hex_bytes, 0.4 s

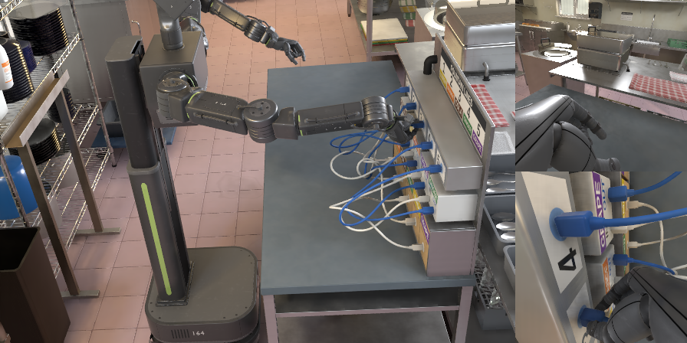R 368 864 1479, 75 5 66, -4 100 -3, 3, tips 12 30 104, 13 53 105, 5 38 52, -8 36 47, -18 35 42. L 76 935 2154, 44 71 -55, -78 0 -62, 15, tips 13 -20 104, 13 -59 105, 5 -36 63, -8 -34 55, -18 -33 50. Base. Camera 1178, -5 55 83, 100 9 0

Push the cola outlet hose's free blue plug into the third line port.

7B98297B6800800800FFF800800800800800800800800800800800800800800800800800800800800800D2E800800800800800800800800800800800800800800800800800800
